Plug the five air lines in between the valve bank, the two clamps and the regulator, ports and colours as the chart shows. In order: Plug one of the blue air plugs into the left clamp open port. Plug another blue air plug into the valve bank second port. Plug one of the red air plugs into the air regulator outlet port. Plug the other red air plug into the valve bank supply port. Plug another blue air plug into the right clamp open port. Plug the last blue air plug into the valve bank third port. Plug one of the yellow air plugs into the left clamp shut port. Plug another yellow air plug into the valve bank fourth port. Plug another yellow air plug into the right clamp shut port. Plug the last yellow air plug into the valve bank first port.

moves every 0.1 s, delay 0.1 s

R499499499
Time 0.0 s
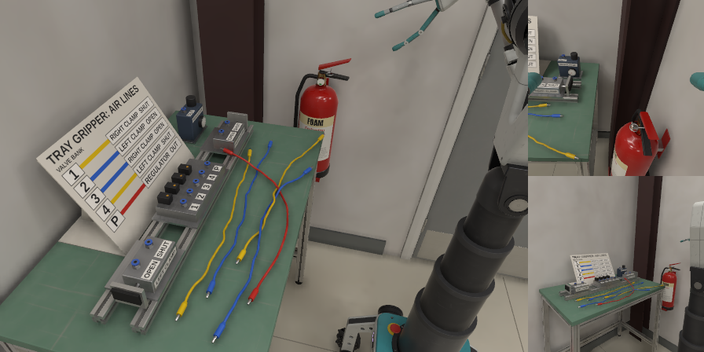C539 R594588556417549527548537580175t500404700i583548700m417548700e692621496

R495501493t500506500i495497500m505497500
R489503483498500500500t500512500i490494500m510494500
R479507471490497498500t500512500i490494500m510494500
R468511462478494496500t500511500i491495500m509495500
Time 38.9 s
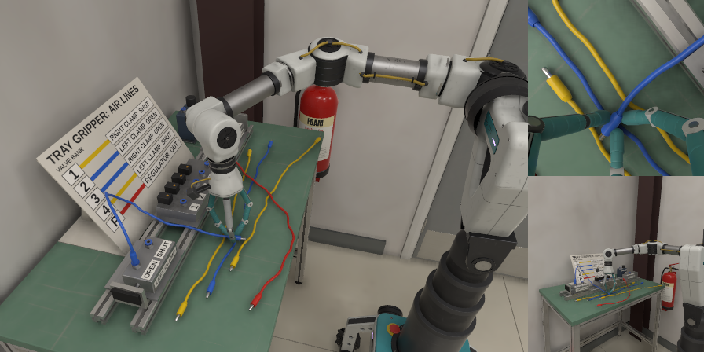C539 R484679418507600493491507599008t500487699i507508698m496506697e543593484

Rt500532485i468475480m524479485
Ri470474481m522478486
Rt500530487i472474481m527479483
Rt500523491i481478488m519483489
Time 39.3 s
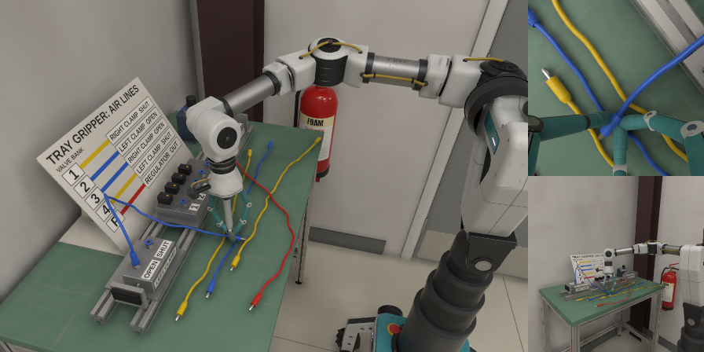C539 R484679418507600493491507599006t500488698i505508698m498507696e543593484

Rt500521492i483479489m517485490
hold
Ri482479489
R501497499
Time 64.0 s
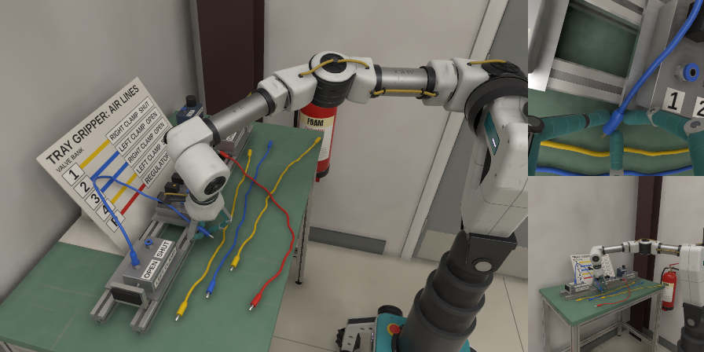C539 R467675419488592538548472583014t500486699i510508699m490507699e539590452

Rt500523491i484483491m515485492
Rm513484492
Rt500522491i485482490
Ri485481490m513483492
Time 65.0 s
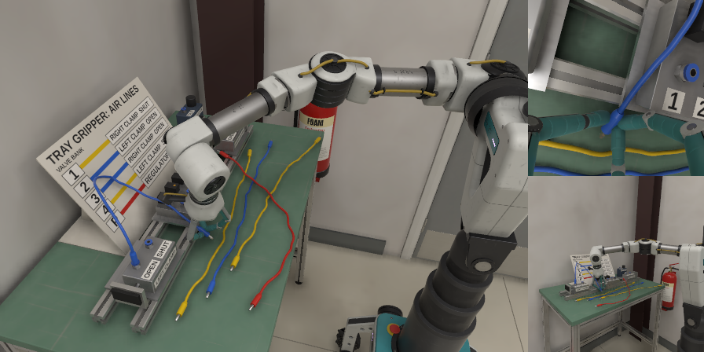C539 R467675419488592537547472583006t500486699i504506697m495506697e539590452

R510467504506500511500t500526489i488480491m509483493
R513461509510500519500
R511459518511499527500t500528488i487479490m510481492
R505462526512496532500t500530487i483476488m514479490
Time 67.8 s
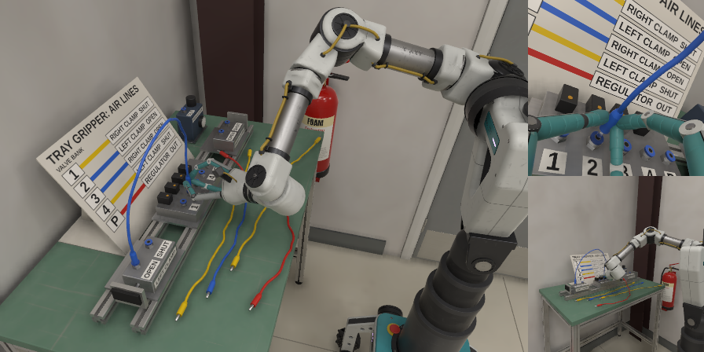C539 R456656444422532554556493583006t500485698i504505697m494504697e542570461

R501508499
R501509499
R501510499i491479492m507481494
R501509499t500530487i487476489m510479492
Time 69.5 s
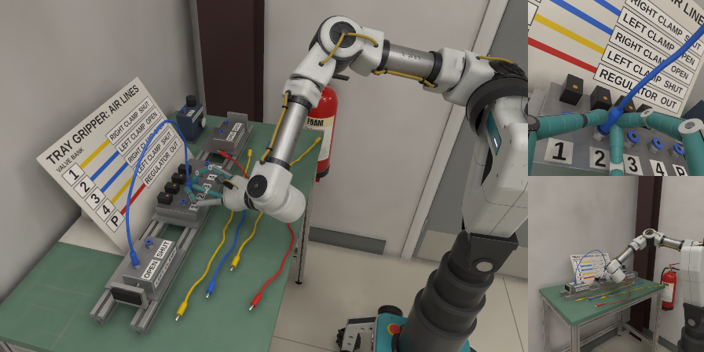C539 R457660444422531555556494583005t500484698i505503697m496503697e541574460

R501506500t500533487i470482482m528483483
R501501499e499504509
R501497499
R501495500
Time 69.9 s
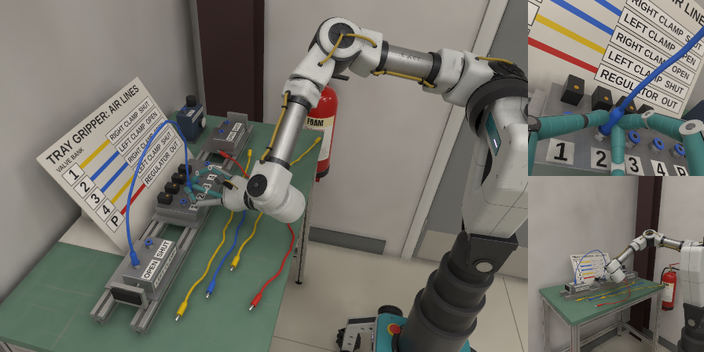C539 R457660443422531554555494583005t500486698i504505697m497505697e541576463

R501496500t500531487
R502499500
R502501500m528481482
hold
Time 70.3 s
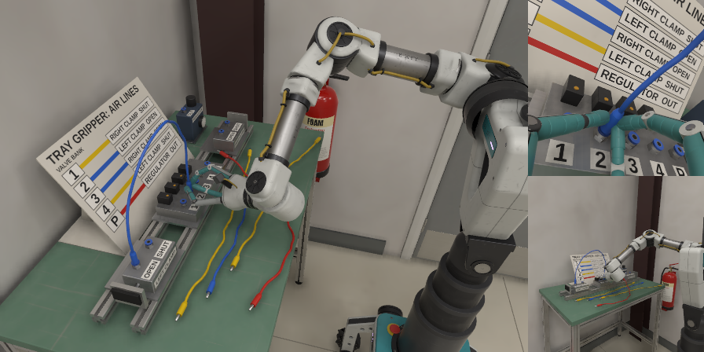C539 R457660443422532554555494583005t500486698i503506697m496505697e541575463

hold
Rt500524491i478485488m521486488
Rt500508498i492495497m508495497
Rt500499500i501500500m499500500
Rt500499500i501500500m499501500
Rt500499500i501501500m499501500
Rt500499500i501501500m498501500
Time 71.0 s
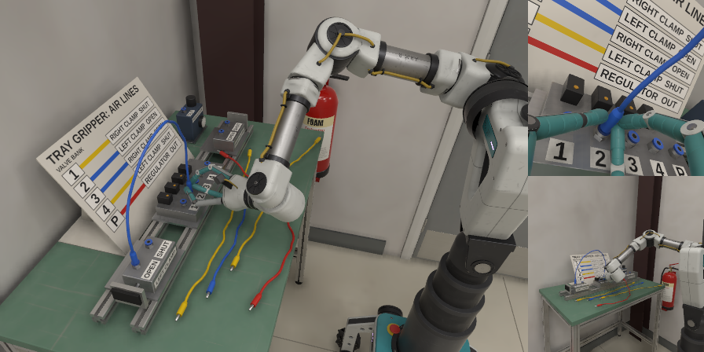C539 R457660444422532554555494583010t500483699i506507698m494506697e541576463

Rt500495499i506503500m493504500
Rt500493500i510503501m490504501
Ri510503502m491504502
Rt500499501m492502502
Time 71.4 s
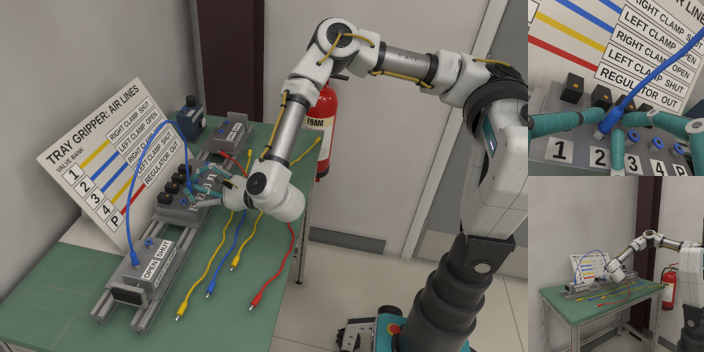C539 R457660444422532554556493583024t500477699i513510698m488509698e541575463

R502499498t500502501i503501501m492502502
R509496493i502500500m492502502
R517493488499501501500m491502502
R523490489494506505500m492501502
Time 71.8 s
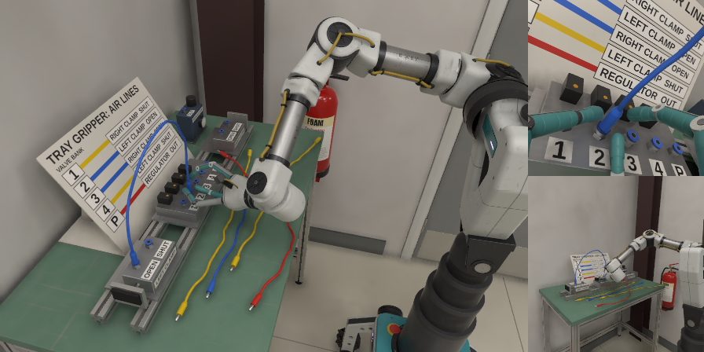C539 R458660443423532554556493583030t500478700i518511700m482511700e541575463

R523488495487513510500m499500500
R518489506480519514500m503499499
R513490515475524516500m504499499
R508492523473527517500
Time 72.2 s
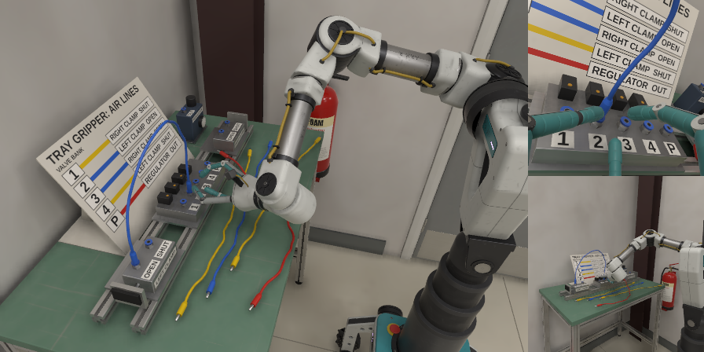C539 R465657442426533559564508576032t500478700i518511699m479511700e541575463

R507493527472528517500
R505494529472529516500
R505494531473529516500
R505494532473530515500e504504525
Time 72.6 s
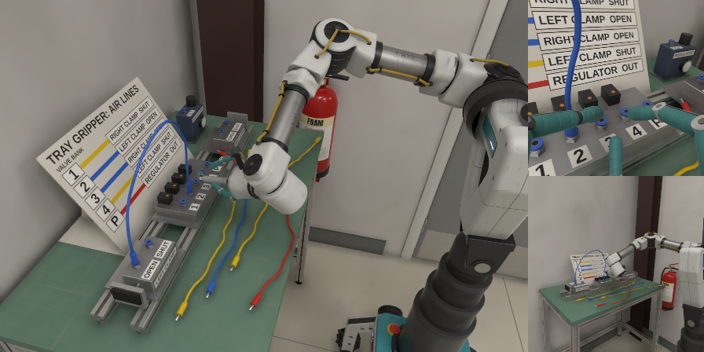C539 R468655452441542569580545541031t500478700i518511699m481511700e542579474

R505495532474531515500e505499522
R505495531474531514500e506500524
R505496530475532514500e507504528
R505497530475532513500
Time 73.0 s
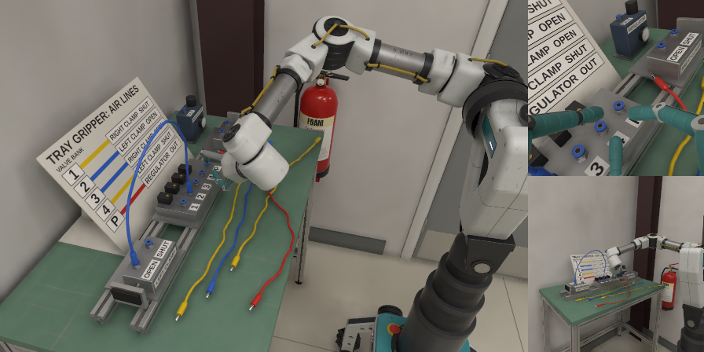C539 R471655463458555572577564496031t500478700i518511699m481511700e544579482

R504498530476533513500
R503498529477533513500
R503499528477534513500
R503499528477534513500
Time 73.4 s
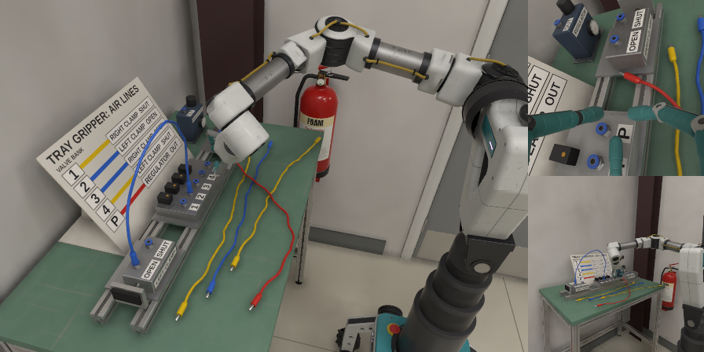C539 R473655472473568568561567457031t500478700i518511699m481511700e546582490

R502501528477534513500
R501501528478534513500
R500502527478534513500
R500503526478534513500
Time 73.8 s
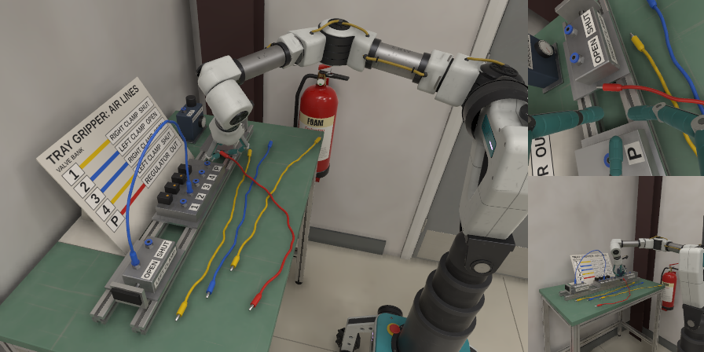C539 R474657480487582556527558423031t500478700i518511699m481511700e549586499

R499503525478535514500
R499504525478535514500
R498505524478535514500
R498508524479534514500
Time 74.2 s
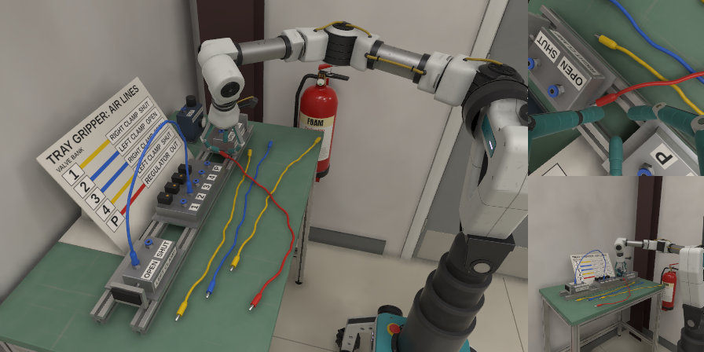C539 R474659488492592538486537408031t500478700i518511699m481511700e554590509

R498510522479533513500
R499513518482530512500
R499515514485525510500
R500512507491516507500
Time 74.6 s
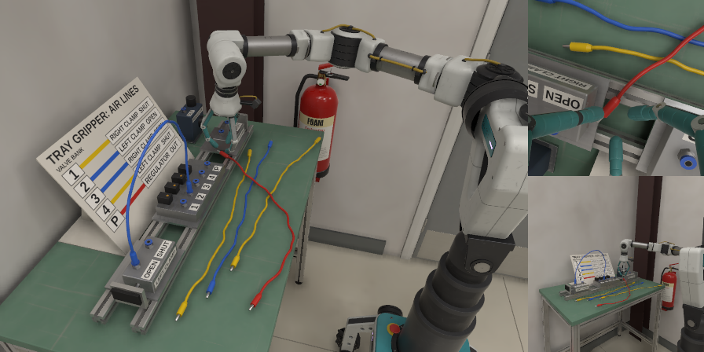C539 R472663495488598517445508417031t500478700i518511699m481511700e563598521

hold
hold
hold
hold
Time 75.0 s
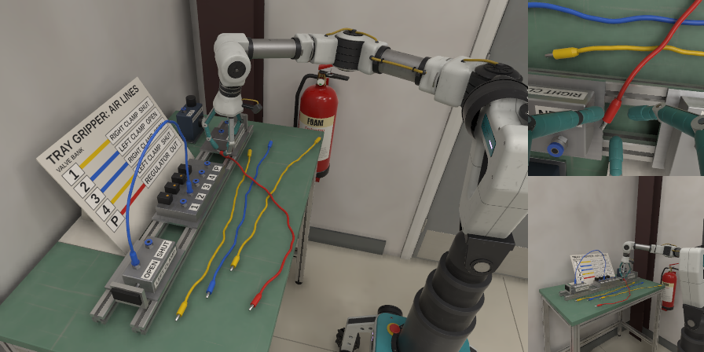C539 R472666496485598512436500423031t500478700i518511699m481511700e565600523

hold
R507501498494499506500t500502500i499499500m502499500
R512502497488499512500t500509497i489494496m511494496
R516506498485499515500t500502500i498499500m502499500
R515508499487499514500t500506498i493496498m507496498
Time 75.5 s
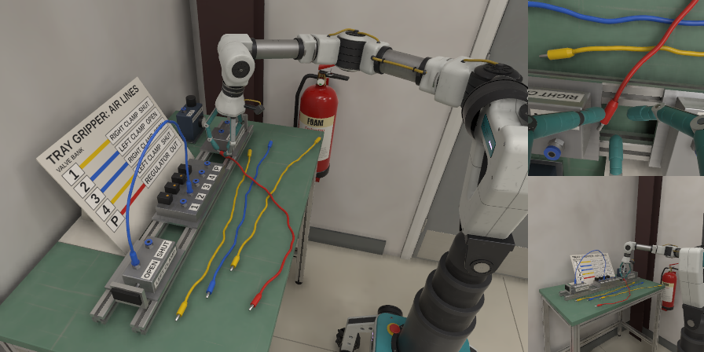C539 R473667495480598508437493423024t500482699i516509699m484509699e569602527

R510511498491499509500t500513496i485491495m515491495
R504512497t500499501i502501501m498501501
R501510497i508505503
R500508497t500491503
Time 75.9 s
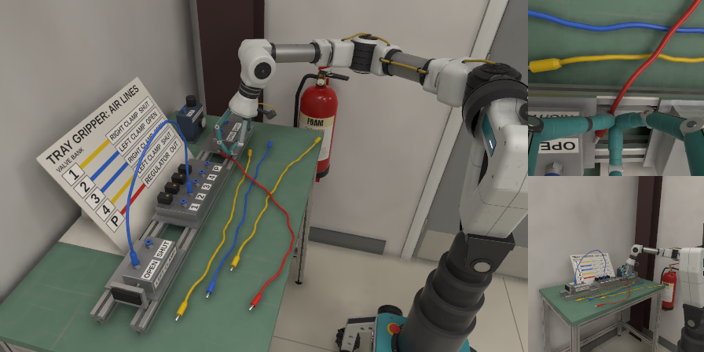C539 R476670495468595496439476424002t500491696i506503696m494503696e579607535

R498504495499500501500
R496501491498500501500
R493499488496500501500
R491499486496500501500
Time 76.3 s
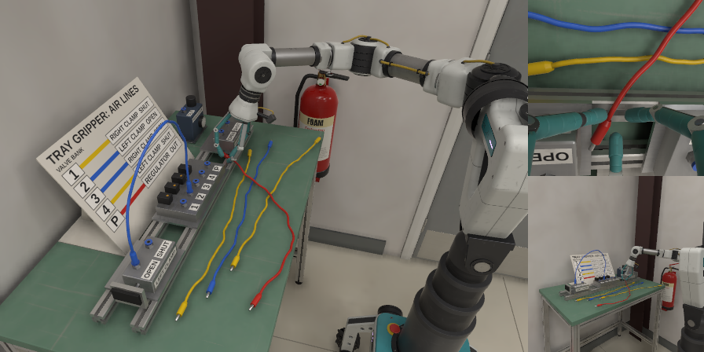C539 R475672493467594495440475424023t500482699i515509699m485508699e579609535

R491499486495499501500
R492498487
R495494491501500500500
R497490495507500499500
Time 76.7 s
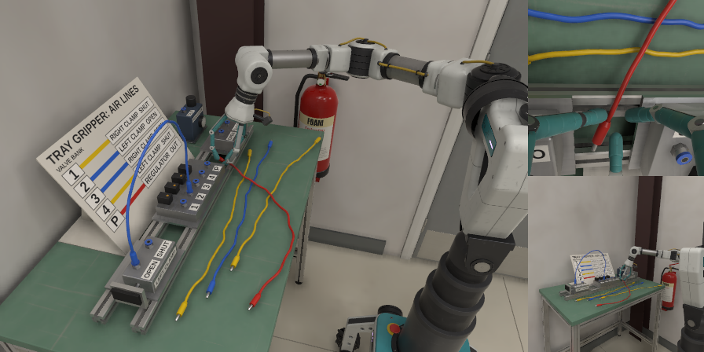C539 R472672489467594490440471425023t500482699i515509699m485508699e577610533

R494488500514493497500
R490489505517486495500
R490492506514487496500
R494496504508492497500
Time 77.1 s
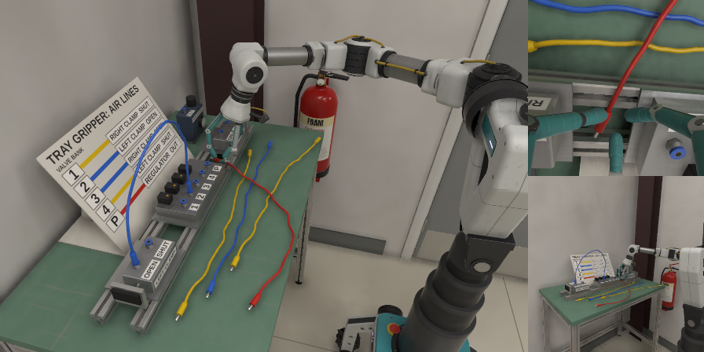C539 R470669489469595498445481419023t500482699i515509699m485508699e572606530

R499497501
hold
hold
hold
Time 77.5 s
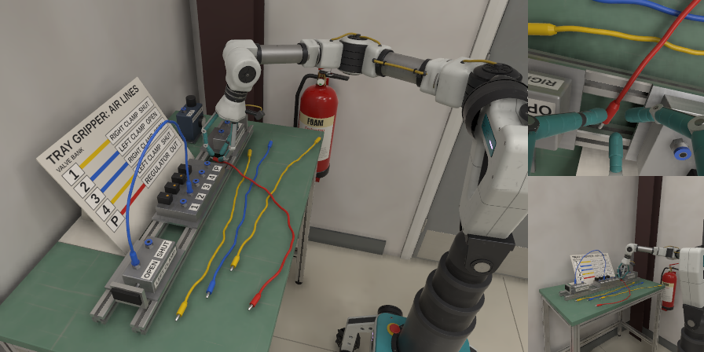C539 R469668491472596503450488414023t500482699i515509699m485508699e569604527

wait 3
R500499498
hold
hold
R499500500503500495500
R498502501506500491500
R496505501506500491500
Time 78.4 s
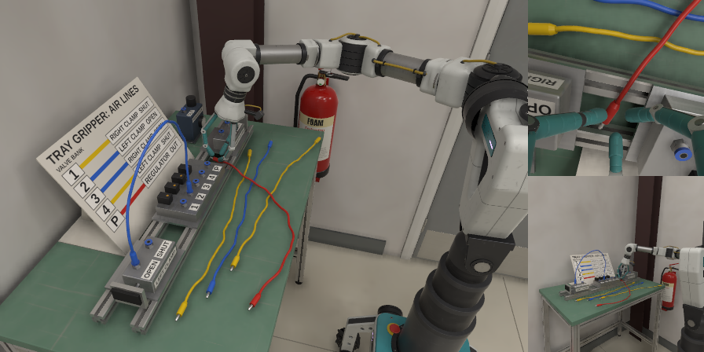C539 R468669491476597505450492414023t500482699i515509699m485508699e567604525

R497508500
R498511501
R499513501
R499510500
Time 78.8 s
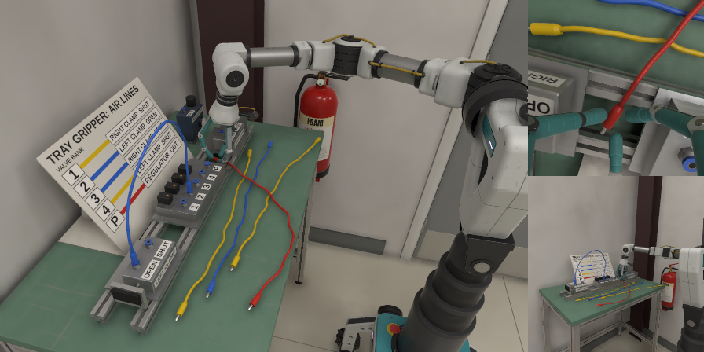C539 R467673492481598508449497414023t500482699i515509699m485508699e564604521

hold
hold
Ri502500501
Ri503500501
hold
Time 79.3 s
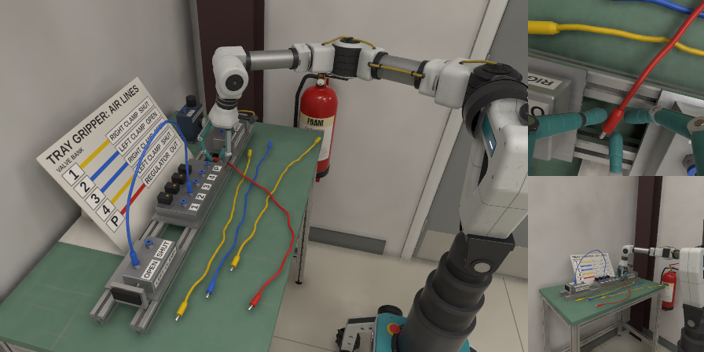C539 R467674492480598508449497414022t500482699i513509699m485508699e563605521

R501501499i504500501
R502503499i504500502
R502504499i505500502
hold
Ri507500501
hold
Ri508500502
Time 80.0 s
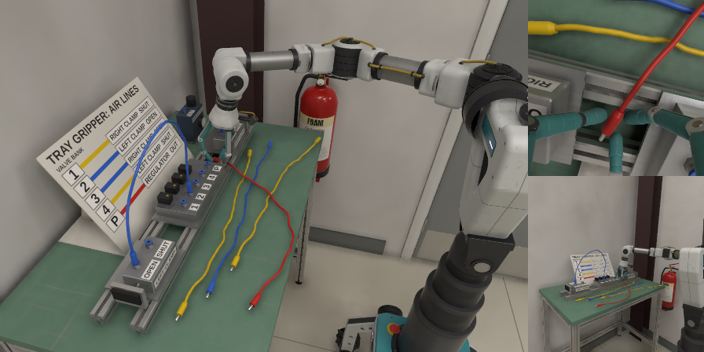C539 R467675492480598508449497414021t500482699i512509699m485508699e564605521

Ri509500502
Rt500502500i503498502m502499500
Rt500505500i499497501m504498500
Ri498497501
Rt500499500i497496500m500500501
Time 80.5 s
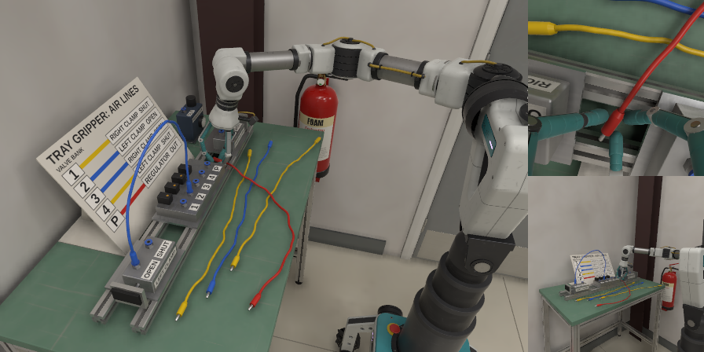C539 R467675492480598508449497414016t500485700i510508699m488508700e564605521

Rt500506498i495495498m506496498
Rt500519493i481487490m521487490
Rt500529488i471482484m532481483
Rt500522491i481486490m519485490
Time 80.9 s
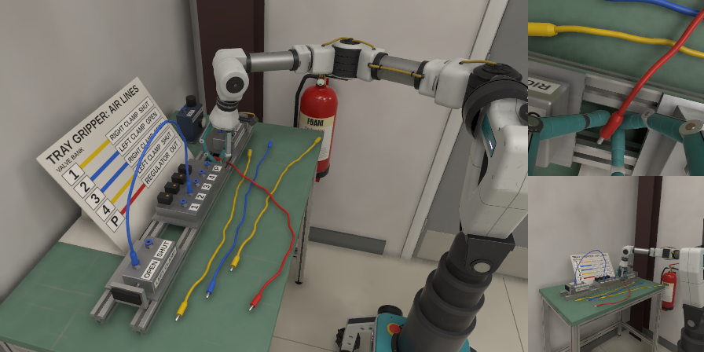C539 R467675492481598508449497414000t500494696i503502696m495502696e564605522

Rt500516493i477487488m522488489
Rt500514495i479488490m520489491
Rt500497503i502501503m498502503
hold
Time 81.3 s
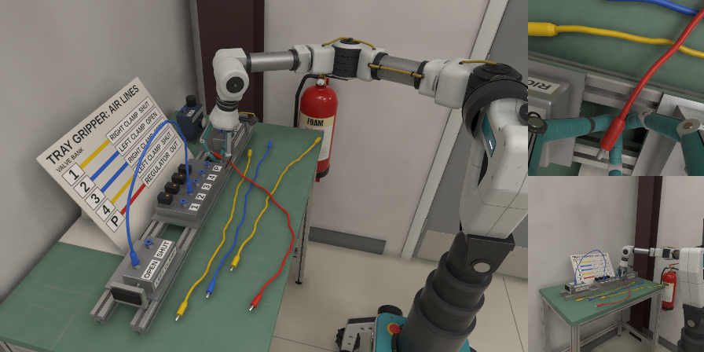C539 R467675492481598508449497414000t500494696i503502696m495502696e564605522

Rt500499502i500500502m500501502
Rt500503501i497499501m503499501
hold
Rt500505500m504498500
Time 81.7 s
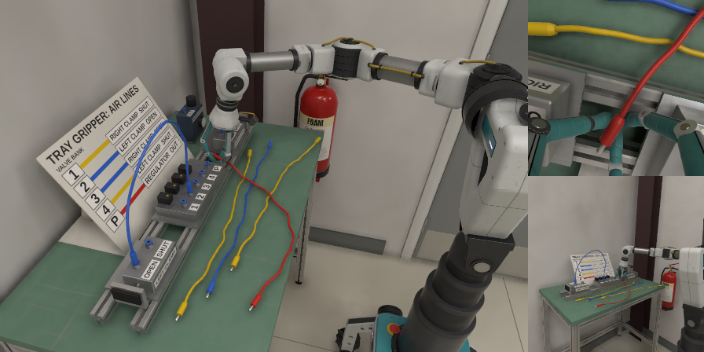C539 R467675492480598508449497414001t500493700i505503700m494503700e564605522

Rt500507497i490494495m510494495
Rt500505497i492495496m508495496
Rt500498498i500499497m501500497
Rt500491500i508505500m492505500
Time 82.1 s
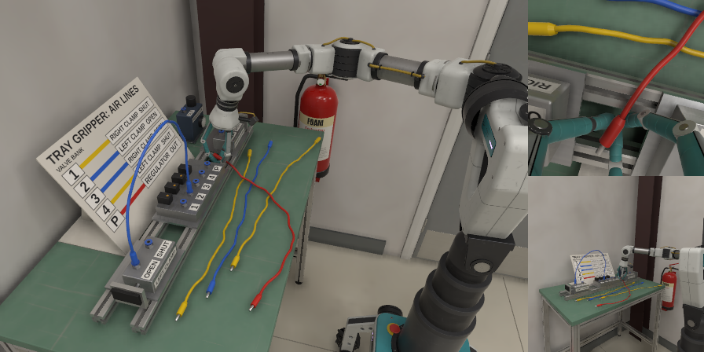C539 R467675492480598508449497414000t500493699i504502699m495502699e564605522

Rt500489500i511507500m490507500
Rt500491501m491505501
R501499499i507503501
Ri507502501
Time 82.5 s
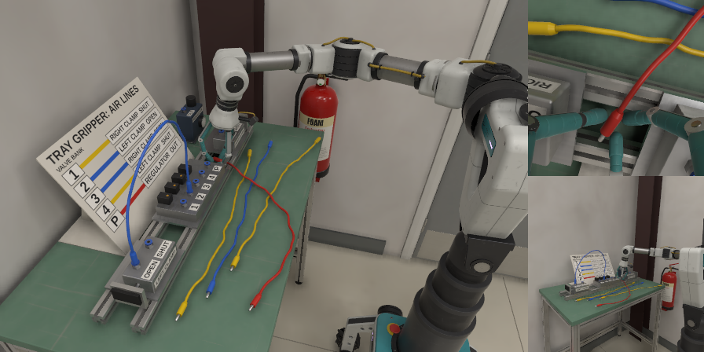C539 R467675492480598508449497414020t500482699i511508698m485509699e564605522

Ri508502502
R501499499
R501498499i509502502
R501497499i510502502
Ri510502502
R501498498i510502502
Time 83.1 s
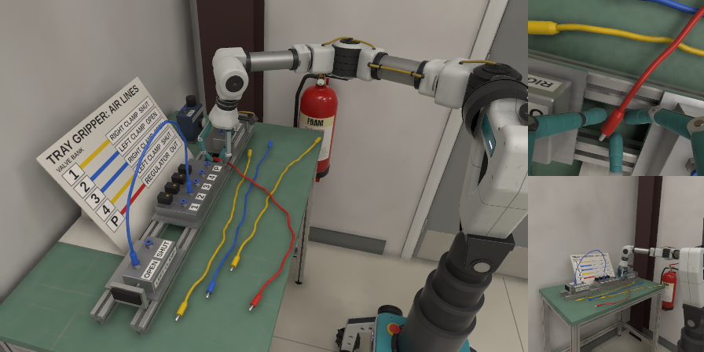C539 R467675492480598508449497414022t500482699i513509699m484509699e564605521

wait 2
R502498498502500503500i510501503
R503498497503500505500
R504498497503500505500
Ri510501502
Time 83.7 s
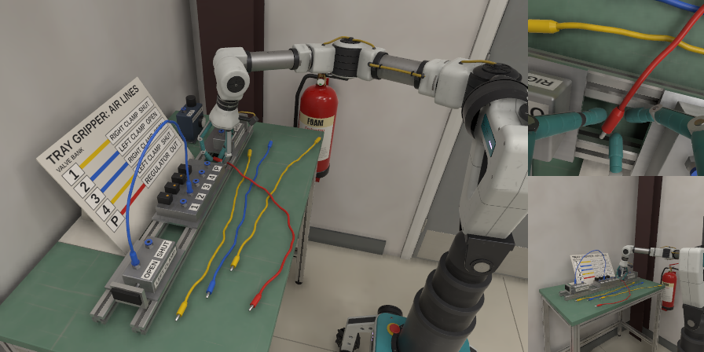C539 R467674492477597510449497414023t500482699i515509700m484509699e565605523

Ri510501502
hold
hold
Rt500505500i499497501m504498500
Ri497497500
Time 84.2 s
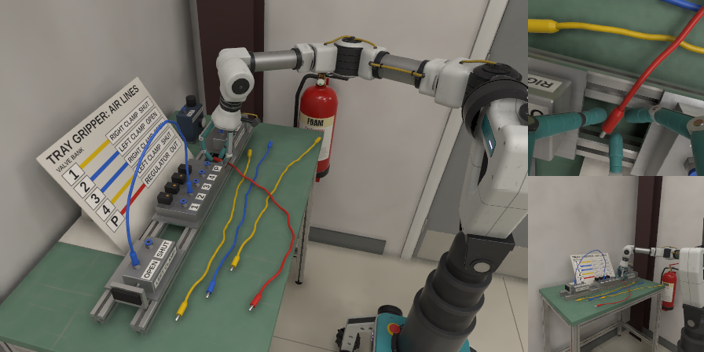C539 R467674492476596511449497414021t500483700i514509700m485508699e565605523

Rt500505500i496497500m504498500
Rt500501500i499498500m501500500
Rt500512495i486491494m514492494
Rt500524490i472482486m527483486
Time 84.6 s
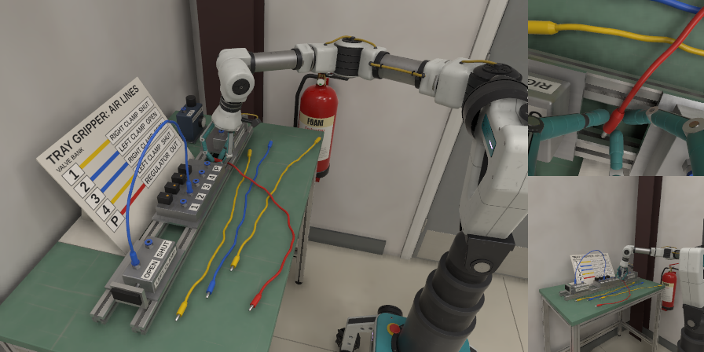C539 R467674492476596511449497414013t500486699i510507700m490507699e565605523

Rt500527488i468480482m529481484
Rt500523491i483483490m515484492
Rt500522491i484482490
Ri485481490m515483491
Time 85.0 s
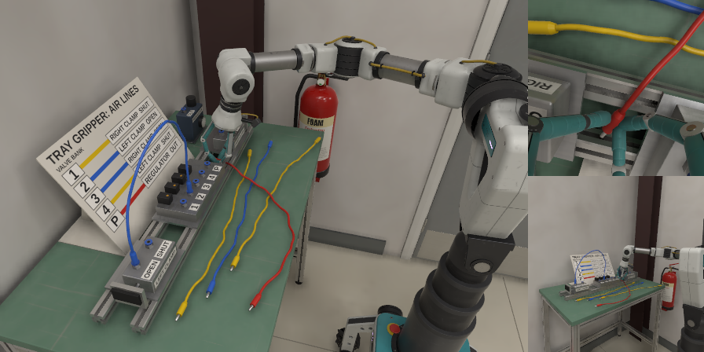C539 R467674492476596511449497414007t500488698i504507698m495506697e565605523

Ri485480490m515482491
hold
Ri486480490m513482491
hold
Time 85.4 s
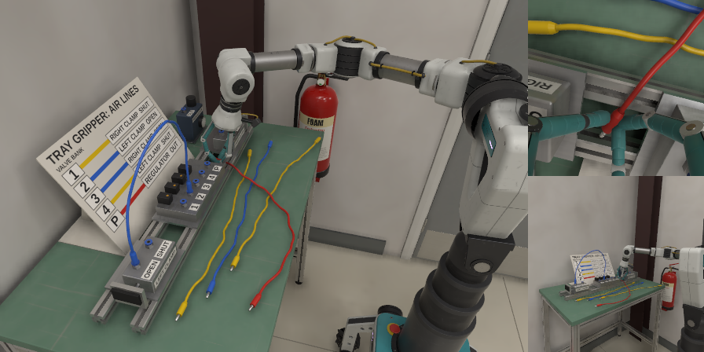C539 R467674492476596511449497414006t500487698i504506698m496506697e565605523

R501497499
R501487499t500525490i487480490m512482492
R500474499499500501500
R497461499493500505500
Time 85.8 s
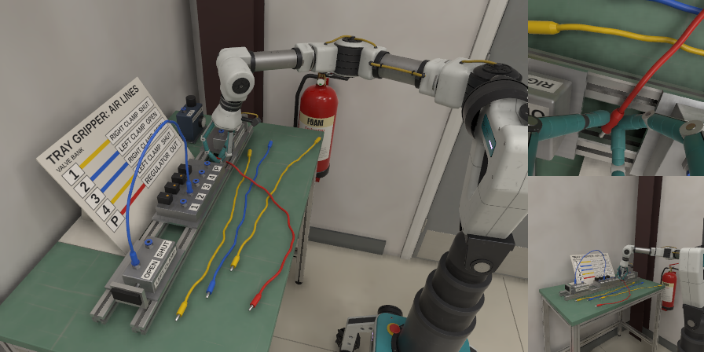C539 R467673492476596511449497414006t500486698i505506697m495505697e565605523

R494455498485501509500t500526490i488479491m511481493
R491457499474502514500
R487461499466503517500t500525490m510481493
R484466499461504518500t500526489i487478490m511480491
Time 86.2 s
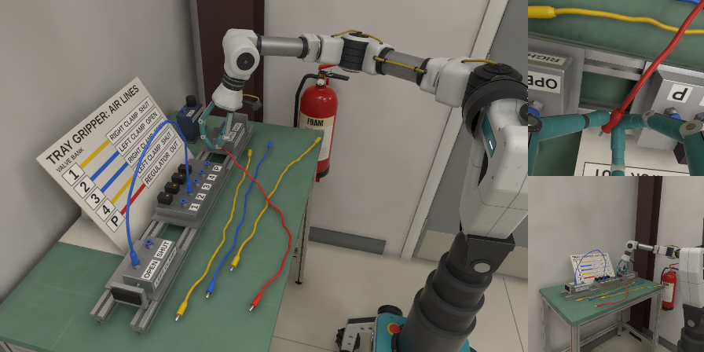C539 R464658490463592489450471419006t500486698i505506698m496505697e572605530

R481468499459505518500t500529487i483476488m514478489
R479471499458507516500t500532486i480474486m517476487
R478473500458510515500i479474484m519475486
R479476501459513514500i480474485m518475486
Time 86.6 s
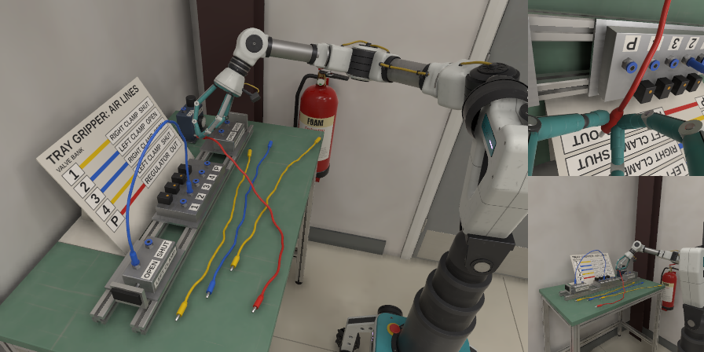C539 R457648488448574457454434441005t500486698i504505697m496505697e579613534

R480479502459516513500
R482483504461519513500
R484486506462523512500i481473485m517475487
R486489508464526512500
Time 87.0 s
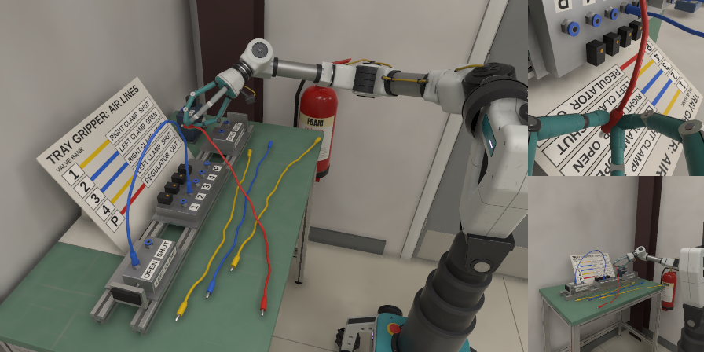C539 R448639489428538442459409491005t500486698i504505697m496504697e588631534

R489492509465528511500i482473486m516474488
R492495512467529511500
R494497514468530511500m514474488
R496499516470530510500
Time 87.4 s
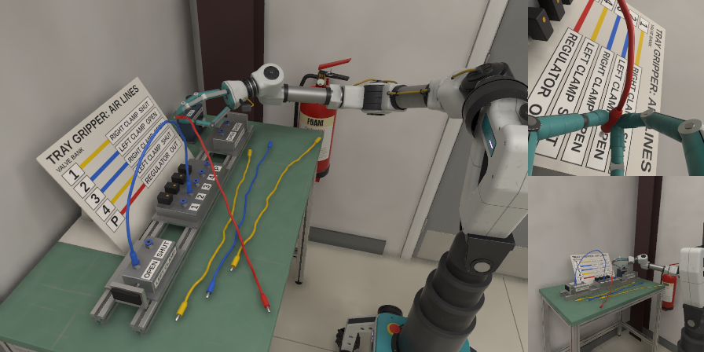C539 R443635493411512456472410532005t500485698i505504697m496504697e594642533

R497499517471529510500i483474486m513474488
R497500519472529509500e507530480
R498501521472528508500e500536470
R498503525470529505500t500534485m512474488e495538464
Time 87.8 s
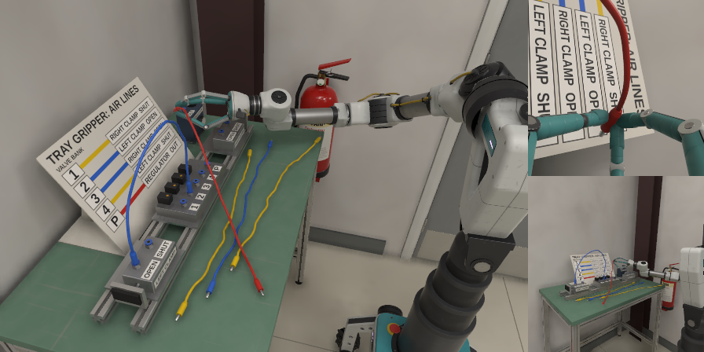C539 R441634503401491490500427568005t500485698i505504697m496503697e600654527

R499505528468529503500i484473487e489536461
R499506532466529501500e483527464
R498505535465529498500
R498505536464528496500
